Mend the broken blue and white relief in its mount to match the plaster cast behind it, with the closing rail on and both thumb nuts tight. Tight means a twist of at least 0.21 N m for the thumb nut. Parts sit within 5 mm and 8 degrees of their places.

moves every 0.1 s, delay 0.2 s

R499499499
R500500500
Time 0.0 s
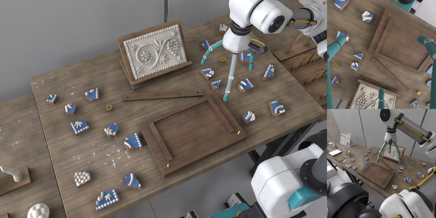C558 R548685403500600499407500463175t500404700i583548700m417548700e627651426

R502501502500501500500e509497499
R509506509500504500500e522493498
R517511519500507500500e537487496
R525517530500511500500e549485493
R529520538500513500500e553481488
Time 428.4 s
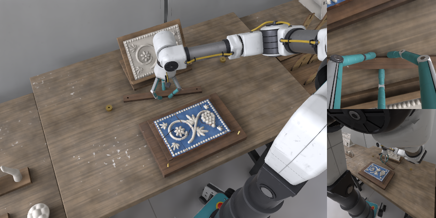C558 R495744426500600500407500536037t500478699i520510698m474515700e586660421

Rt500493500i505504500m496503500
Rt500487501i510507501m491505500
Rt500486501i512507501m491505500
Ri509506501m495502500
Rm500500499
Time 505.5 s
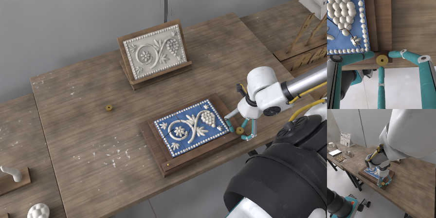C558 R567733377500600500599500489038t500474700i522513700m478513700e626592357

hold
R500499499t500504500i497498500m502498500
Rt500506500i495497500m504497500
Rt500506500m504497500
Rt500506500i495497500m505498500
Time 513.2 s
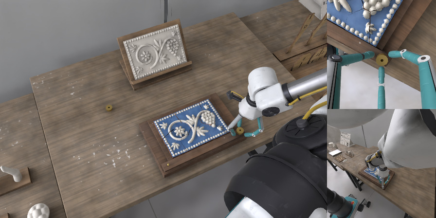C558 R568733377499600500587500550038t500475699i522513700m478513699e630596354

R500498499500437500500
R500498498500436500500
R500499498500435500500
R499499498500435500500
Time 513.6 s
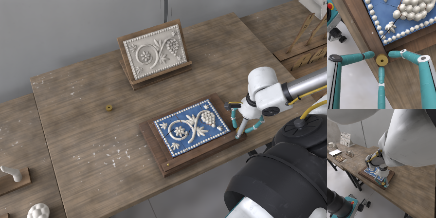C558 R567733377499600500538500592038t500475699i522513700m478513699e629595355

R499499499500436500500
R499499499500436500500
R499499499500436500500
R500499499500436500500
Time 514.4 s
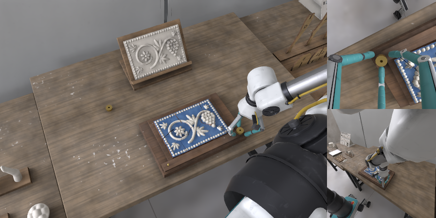C558 R567733377500600499409500541038t500475699i522513700m478513699e628594356

R499499498500435500500e505505495
R499499498501435500500
R500499499501436501500
R500498498500436500500
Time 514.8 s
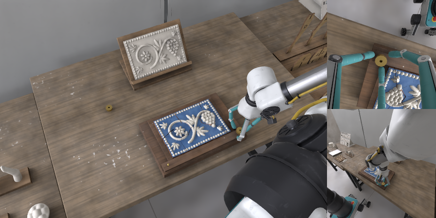C558 R567733376501600499406500466038t500475699i522513700m478513699e627593357

R500498499500436500500
R499499499500435500500
R500499499500436500500e500499501
R500499499500436500500
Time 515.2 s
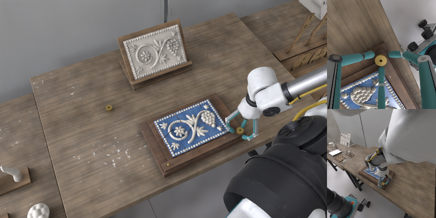C558 R567733376501600500456500410038t500475699i522513700m478513699e628594356

R499499499500436500500
R500500498500435500500
R500499498501436500500
R500499499501436500500
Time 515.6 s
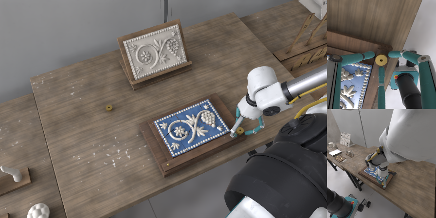C558 R568733377501600500530500405038t500475699i522513700m478513699e627593357

R500499498500438500500
R499499498500446500500
R499499498500458500500
R500499498500475500500
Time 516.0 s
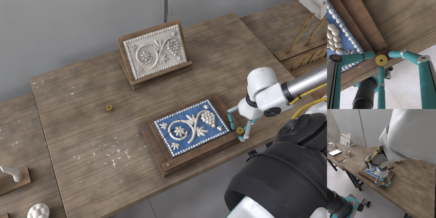C558 R568733377500600501588500452038t500475699i522513700m478513699e627593357

hold
hold
hold
hold
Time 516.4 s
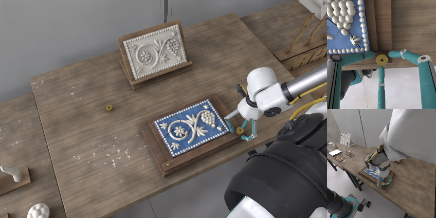C558 R568734377500600501599500489038t500475699i522513700m478513699e626592358

R500498500
Rt500503500i497498499m502499500
Rt500505500i495497499m504498500
Rt500505500i495497500
Rt500505500i496498500m504498500
Rt500505500i496498500m504498500
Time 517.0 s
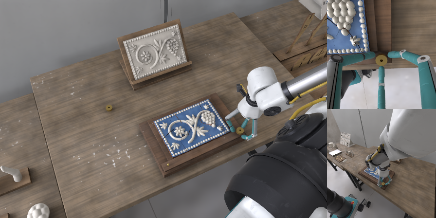C558 R568733377500600500599500489032t500478699i520511699m480512699e626592358

Rt500505500i496498500m503498500
R499499498500501500500t500499500i500499500m504498500
R500499498500510500500t500506498i493495498m507496498
R500500498500522500500t500517494i480488491m519488492
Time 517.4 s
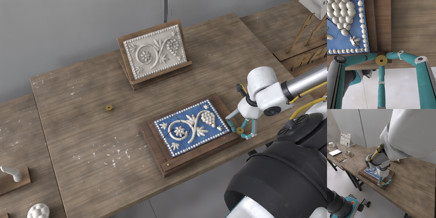C558 R568733377500600501599500489024t500482700i516510700m484510699e626592358

R499500499500539500500t500527489i467482484m529482485e503504497
R499499499500553500500t500528488i465482483m531480484
R499499499500561500500t500527489i467481484
R500498498501564500500m529478485
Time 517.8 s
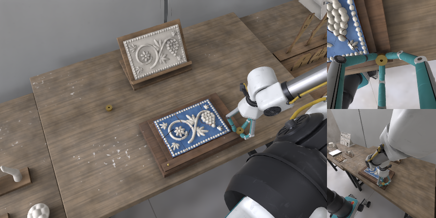C558 R568733377500600500594500467020t500483699i515508699m487510699e626592358

R500498498500564500500
R500498498500564500500t500526490
R500498498500564500500
R500498498500563500500
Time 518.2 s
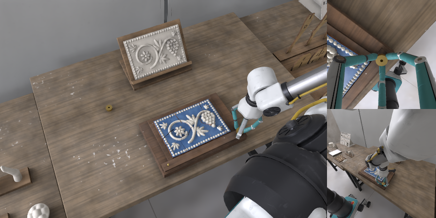C558 R568734377500600500548500412020t500484698i514509699m487510699e627593357

R500498498500554500500
R500498498500542500500
R500498498500525499500
hold
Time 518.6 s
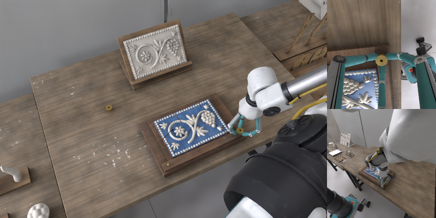C558 R568734377500600500476500403020t500484698i514509699m487509699e628593356

hold
hold
Ri468479483m529477484
R500498498500502500500
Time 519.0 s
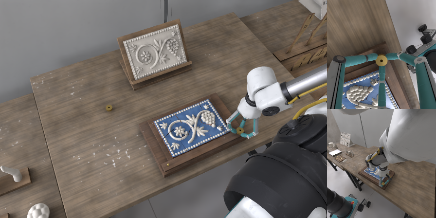C558 R568734377501600500456500410020t500484698i514509699m487510699e628594356

R500498498500511500500
R500498498500523500500
R500498498501539500500e503502497
R500499498501552500500
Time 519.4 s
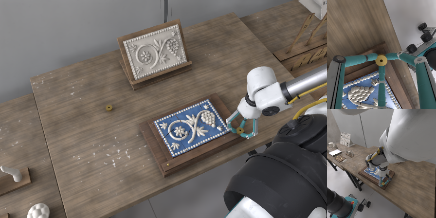C558 R568734377501600499450500414020t500484698i514509699m486509699e628594356

R500498498500560500500
R500498498500564500500
R500498498500565500500t500526490i469479484
R500499498500565500500
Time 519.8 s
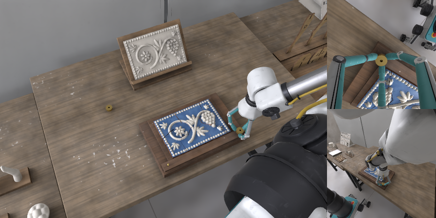C558 R567734377500600499410500457020t500484698i514509699m486509699e628595356

R500498498500564500500
R500498497500562500500m528476484
R499499497500554500500
R499499497500542500500i466482484m526474485
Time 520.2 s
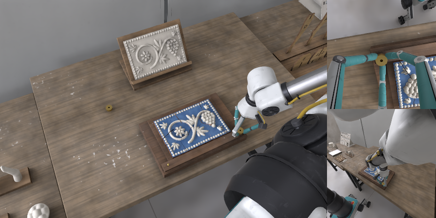C558 R567734377500600499405500532020t500484698i515507699m488510698e629595356

R499499497500526500500
Ri465484483m524472485
hold
hold
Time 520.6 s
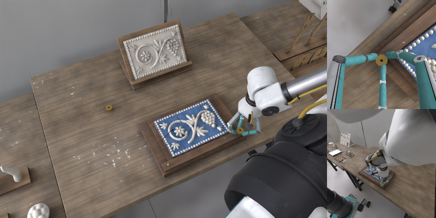C558 R567734377500600500430500571020t500483698i516506699m489511698e629595355

Rm523471485
R499498497500501500500t501531487i459481479m529468481
R499498497500508500500t501539482i451476471m537463473
R499499497500515500500t501540482i449476470m539462472
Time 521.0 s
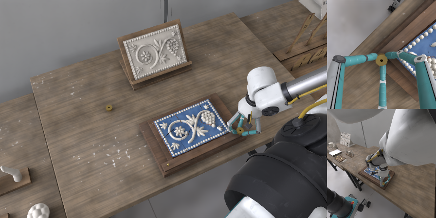C558 R567734377500600500431500572020t500483698i516507699m488511698e629595355

R499499497500521500500t501540481m539461471
R500498497500523500500
R499498497500524500500
R499498498500523500500
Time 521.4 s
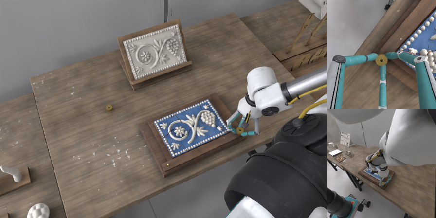C558 R567734377500600500444500583019t500484698i515507699m489511698e629595355

R499498497500516500500t501539482m537460471
hold
Rt501539482i449477470
hold
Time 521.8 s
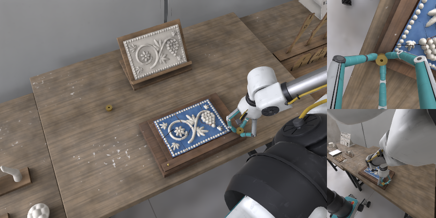C558 R567734377500600500465500594019t500484698i515507699m489511698e629596355

Rt501539482m537459471
R499498498500503500500
R499498497500515500500t501539482i448478470m536458471
R499498497500529500500
R499498497500540500500
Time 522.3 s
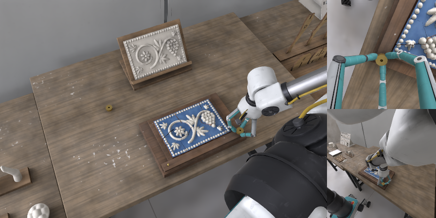C558 R567734377500600500466500594019t500484698i515507699m489510698e629595355

R499498498500544500500
R498498498500545500500t501539482i448479470m536457471
R498498498500543500500
R498498498500530500500t501539482m535456471
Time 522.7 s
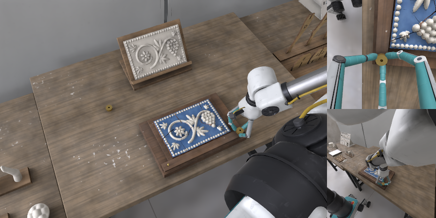C558 R567734377500600500504500600019t500484698i515507699m489510698e629596355

R498498498500516500500t501539482
Rt501539482i448480470m534455471
Rt501540482
Rt501539482i447481470
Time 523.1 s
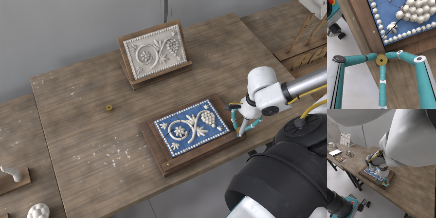C558 R568734377500600500541500591019t500484698i515507699m489511698e629596355

R508500499500504498500t500535483i459470471m539498481
R509499496500516500500t500519492i468468477m520513499
R509500495500529499500i476469482
R508500494499540499500m518510497
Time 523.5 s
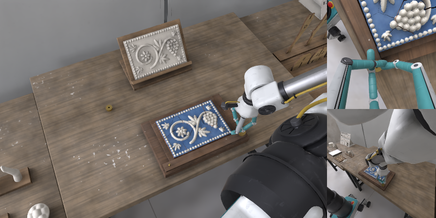C558 R565733378499600500542500591026t500510688i488510690m513469677e629596355

R501499495500543500500t500514494i491478492m522502491
R499498499500544500500t500514494i496483496m521502491
R498498499500541500500t500513495i497483497m520502492
R499499499500529500500t500477513i537506520m479525517
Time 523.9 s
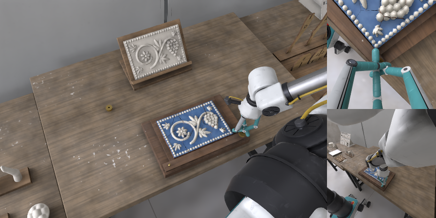C558 R568734377499600500574500567043t500520686i466495678m518476682e629596355

hold
hold
R498500496500501500500
hold
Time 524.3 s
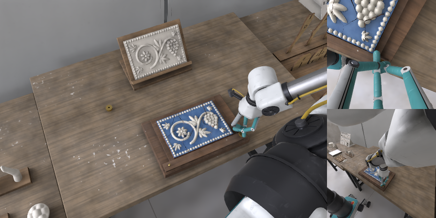C558 R568733378500600501594500534026t500515692i474500688m507484693e630596354

hold
hold
R497499496
R498496496
R498491495
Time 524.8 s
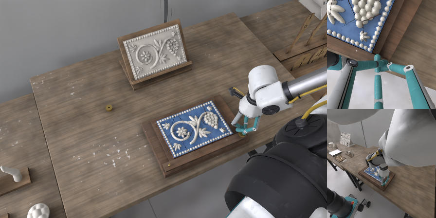C558 R568732378500600501594500533018t500512693i479503690m503487695e630595354

R497488495i518501507m495509503
R497485495t500486504i520501506m493510503
R498484498t500490504i517500506m498512503
R499486498t500486503i521502506m494515503
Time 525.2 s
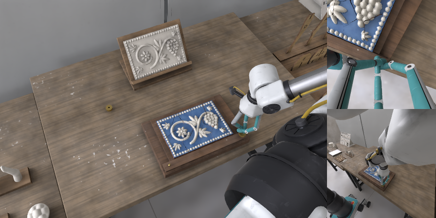C558 R568730377500600500594500533010t500507696i484504693m499489697e630594353

R499489499t500481503i526505506m490518503
R500493499t500475503i531508506m485521503
Rt500476502i528510504m486519501
Rt500485500i516506501m488510500
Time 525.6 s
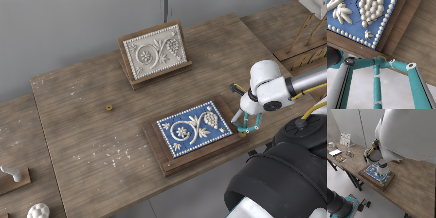C558 R567726377500600501594500534002t500498697i493506695m491493698e631591351

Rt500492500
Rm497503500
hold
hold
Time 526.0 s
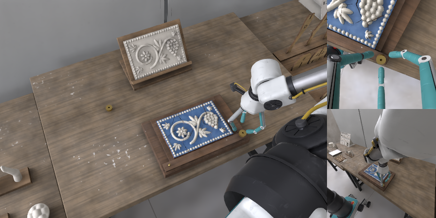C558 R568725377500600501594500534042t500472699i523514700m476514699e632591351

R500499498500489500500
R501499498500477500500
R502499497500460500500
R502499496500448500500
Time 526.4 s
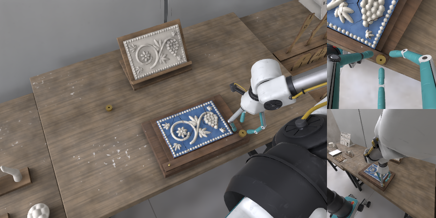C558 R568725377499600500592500539043t500472699i524514700m475514699e632591351

R502498496500439500500
R502498496500436500500
R502499496500436500500e499496500
R502499496500436500500
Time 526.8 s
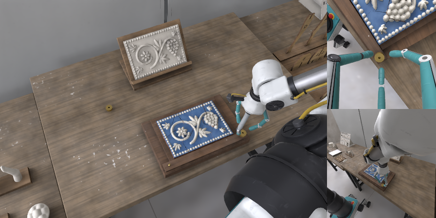C558 R568725376499600500552500585043t500472699i524514700m475514699e631589351

R502499496500436500500
R502499497500435500500
R502501497500435500500
R501503497500436500500
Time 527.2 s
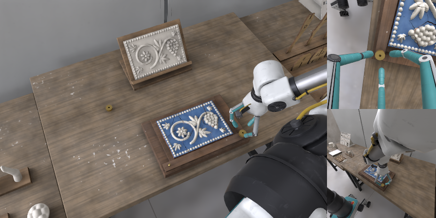C558 R569725375499600499479500598043t500472699i524514700m475514699e631587352

R501504497500436500500
R500504498500436500500e497501504
R499504499500436500500
R498503499500436500500t500502500i498499500m502499500
